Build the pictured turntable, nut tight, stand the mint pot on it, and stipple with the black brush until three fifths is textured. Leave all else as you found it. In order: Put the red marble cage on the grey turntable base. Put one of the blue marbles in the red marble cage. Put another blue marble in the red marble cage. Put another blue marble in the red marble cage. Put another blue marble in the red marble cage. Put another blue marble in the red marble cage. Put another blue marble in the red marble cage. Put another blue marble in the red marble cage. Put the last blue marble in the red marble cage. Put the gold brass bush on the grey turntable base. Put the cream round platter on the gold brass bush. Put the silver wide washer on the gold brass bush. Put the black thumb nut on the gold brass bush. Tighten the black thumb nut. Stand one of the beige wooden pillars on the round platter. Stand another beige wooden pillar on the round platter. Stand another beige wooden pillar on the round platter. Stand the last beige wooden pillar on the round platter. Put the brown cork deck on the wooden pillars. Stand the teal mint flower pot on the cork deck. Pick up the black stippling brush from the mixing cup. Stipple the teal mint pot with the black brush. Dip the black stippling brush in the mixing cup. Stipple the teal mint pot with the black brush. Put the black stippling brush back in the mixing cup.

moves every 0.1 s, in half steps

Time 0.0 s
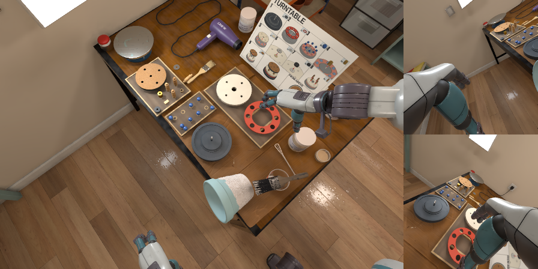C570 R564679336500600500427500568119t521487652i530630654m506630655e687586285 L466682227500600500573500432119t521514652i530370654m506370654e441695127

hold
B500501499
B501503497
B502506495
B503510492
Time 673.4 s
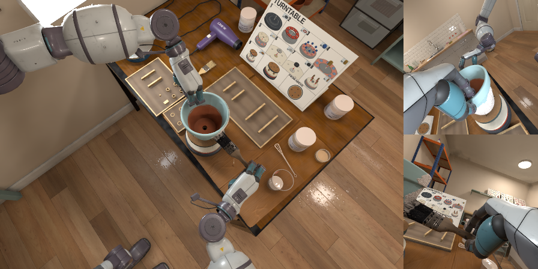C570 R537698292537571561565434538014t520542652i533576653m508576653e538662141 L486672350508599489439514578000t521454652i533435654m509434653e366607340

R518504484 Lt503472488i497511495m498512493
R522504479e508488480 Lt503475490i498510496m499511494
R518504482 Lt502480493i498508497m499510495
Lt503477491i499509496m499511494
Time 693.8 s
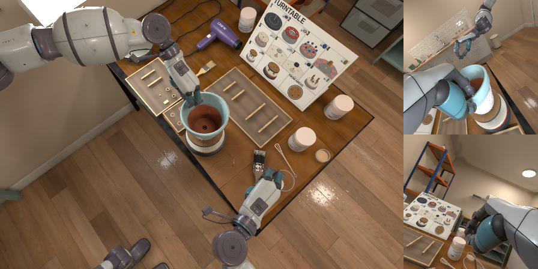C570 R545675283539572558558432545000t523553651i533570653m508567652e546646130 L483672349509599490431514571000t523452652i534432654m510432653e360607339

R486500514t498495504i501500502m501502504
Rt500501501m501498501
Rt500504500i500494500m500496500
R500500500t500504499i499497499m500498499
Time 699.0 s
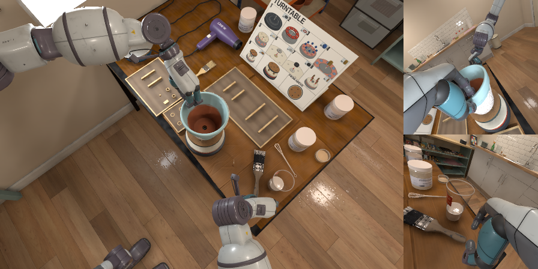C570 R546722267504598521598500481016t524533633i526583635m508554593e531670146 L483672349509599490431514571000t522452652i533432654m510433654e360607339

R504520514
R504524516
R504528516
R504528516
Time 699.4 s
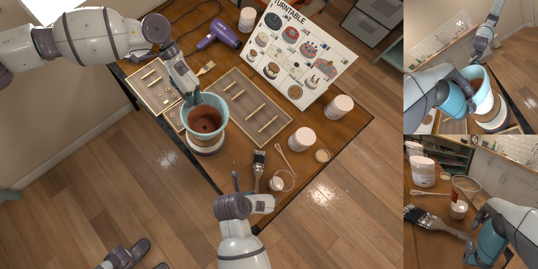C570 R548727270504598520598500481016t524533633i526583635m508554593e530671149 L483672349509599490431514571000t522452652i533432654m510433654e360607339

R502526516e496504514 Lt501477491i498512495
R502524512
R502520508
R502516504
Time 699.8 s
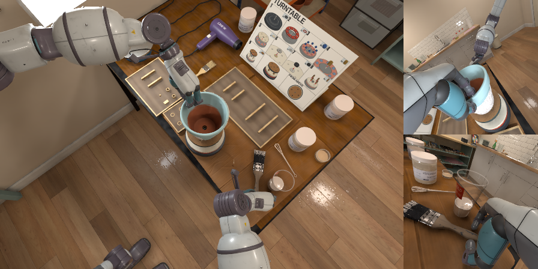C570 R548731272504598520598500481016t524533633i526583635m508554593e529672151 L483672349509599490431514571000t522452652i534433654m510433654e360607339

R500512504
hold
R498504502
hold
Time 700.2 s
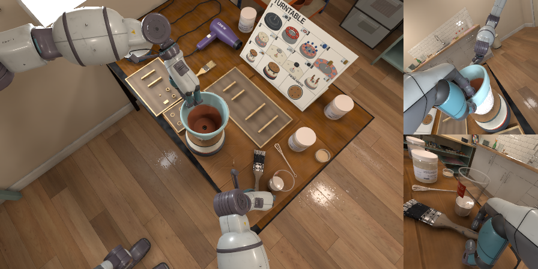C570 R548733273504598521598500481016t524533633i526583635m508554593e528673152 L483672349509599490431514571000t522452652i534433654m510433653e360607339

hold
hold
R500502500t500503500i500498500
Rt500501500i500499500
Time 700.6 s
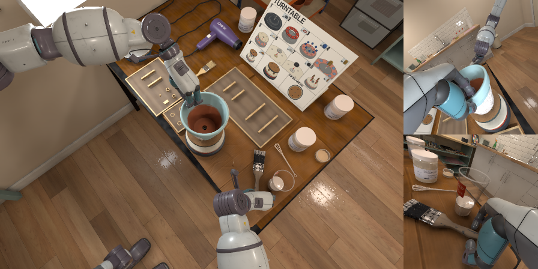C570 R548733273504598521598500481015t524533633i526583635m508554593e528673152 L483672349509599490431514571000t522452652i534433654m510433654e360607339

Rt500503499i500497499m500500499
Rt500505498i500495498m500499496
Rt500506498i500494498
Rt500506499i501495499m500500496
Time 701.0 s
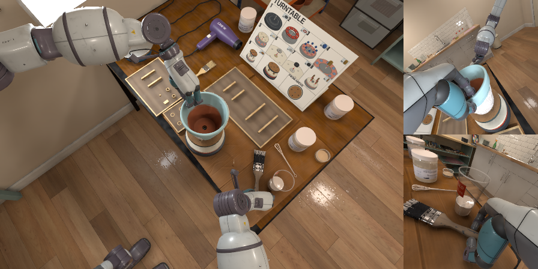C570 R548733273504598521598500481006t525539631i527577633m508554589e528673152 L483672349509599490431514571000t522452652i534433654m510433653e360607339

Ri500497499m500500496
Rt500496502i500502502m500501504
Rt500498501i500500501m500500504
Rt500501499i500497499m500501500
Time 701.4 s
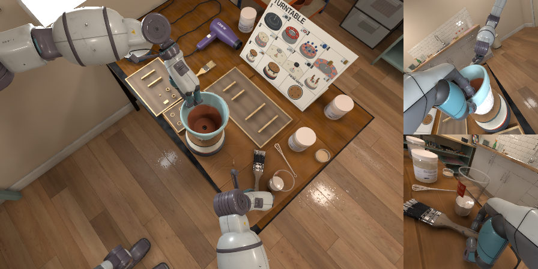C570 R548733273504598521598500481007t524538632i527578635m508554591e528673152 L483672349509599490431514571000t522452652i534433654m510433653e360607339

Rt501505498i501493498m500500496
R500502500i501495499
Rt500504499i500496499m500500496
Rt500505499i501496499m500500496
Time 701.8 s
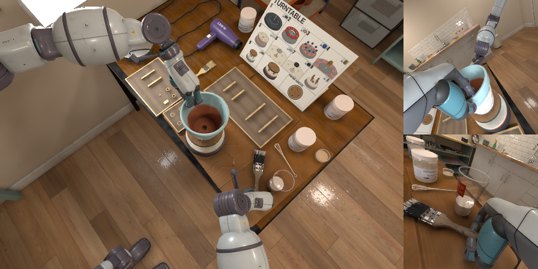C570 R548733273504598521598500481005t525540632i527574634m509554585e528673152 L483672349509599490431514571000t522452652i534433654m510433653e360607339

Rm500500496
Rt500505499i501495499m500500496
Rt500506498m500500496
Ri500494498m500501497
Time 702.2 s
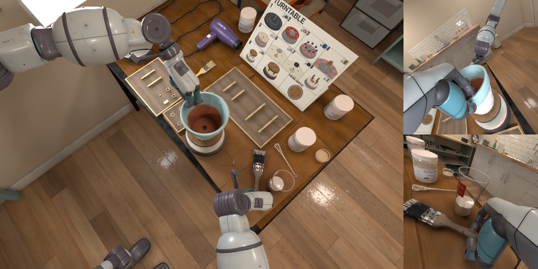C570 R548733273504598521598500481004t524540632i527574635m509554580e528673152 L483672349509599490431514571000t522452652i534433654m510433653e360607339

Rm500501498
R500500500t501506498i501493497
R500496500502500500500
R500492498504500500500
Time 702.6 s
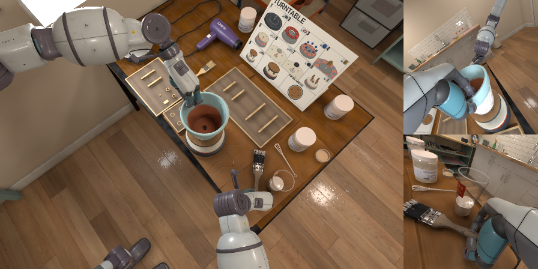C570 R548733273504598521598500481004t524540632i527574635m509555579e528673152 L483672349509599490431514571000t522452652i534433654m510433653e360607339

R500490494504500500500
R498492488504498500500
R498494480
R497498474502498500500
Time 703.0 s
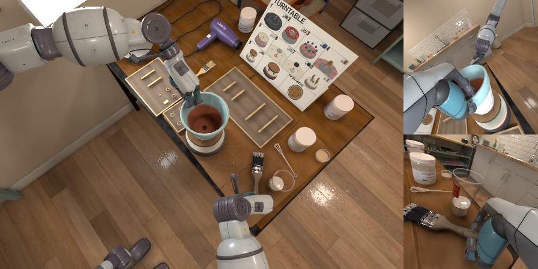C570 R548731270504597523598500482004t524540632i527574635m509555579e529673148 L483672349509599490431514571000t522452652i534433654m510433653e360607339

R499496474500496500500
R499498474500496500500e509490472
R499498476500496500500
R497500478
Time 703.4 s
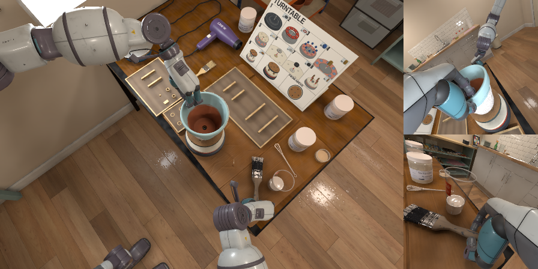C570 R547731265504597524599500484004t525540632i527574635m509555579e530672142 L483672349509599490431514571000t522452652i534433654m510433653e360607339

R498500482500498500500
R498498486500498500500
R500498490
R500498494
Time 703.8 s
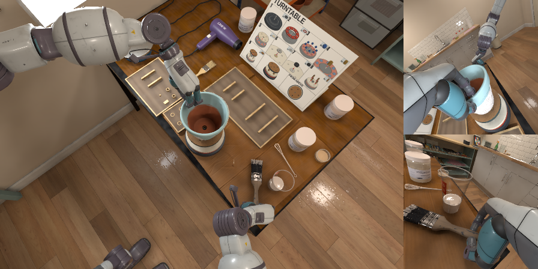C570 R547731262503597524599500485004t525540632i527574635m509555579e530671139 L483672349509599490431514571000t522452652i534433654m510433653e360607339

hold
hold
hold
R500500496500496500500
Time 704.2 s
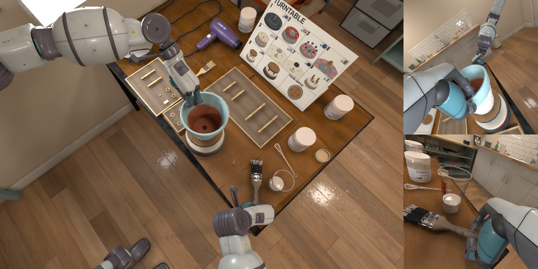C570 R547731262503597524599500485004t525540632i527574635m509555579e530671138 L483672349509599490431514571000t522452652i534433654m510433653e360607339

R500500492500494500500
R502500486502490500500
R502500482502488500500
R503500474500484500500
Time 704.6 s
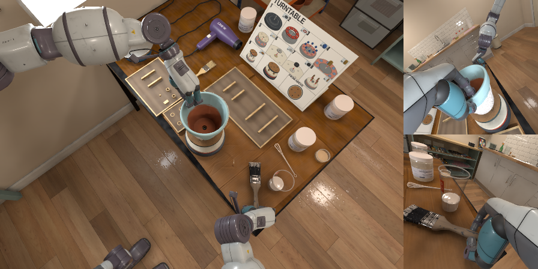C570 R547731259502597524600500493004t525540632i527574635m509555579e531669134 L483672349509599490431514571000t522452652i534433654m510433653e360607339

R501500470500480500500
R501500470500478500500e517470448
R503502468500476500500
R507500470500476500500
